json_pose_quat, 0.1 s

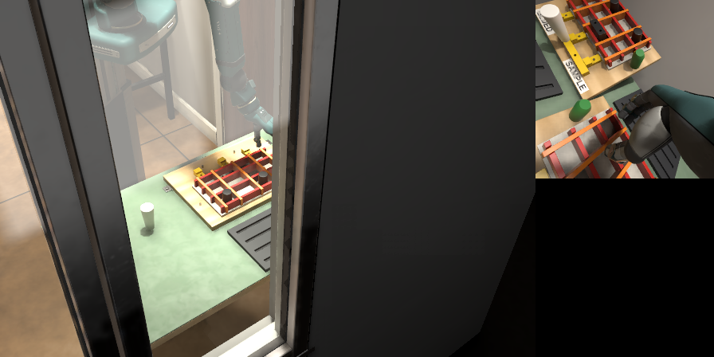R 540 -30 106, -4 2 -100, 99 -12 -5, 46, tips 15 16 125, 24 77 126, 7 77 125. Base. Camera 1104 -1374 1257, -29 69 -66, 92 39 1
{"arm": {"position": [0.540, -0.030, 0.106], "rotation": [0.024, -0.749, -0.662, 0.009], "gripper": 0.046, "thumb": [0.015, 0.016, 0.125], "index": [0.024, 0.077, 0.126], "middle": [0.007, 0.077, 0.125]}, "base": [0.000, 0.000, 0.000]}

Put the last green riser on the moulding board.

{"arm": {"position": [0.515, -0.083, 0.106], "rotation": [0.023, -0.784, -0.620, 0.011], "index": [0.024, 0.078, 0.126], "middle": [0.007, 0.078, 0.125]}}
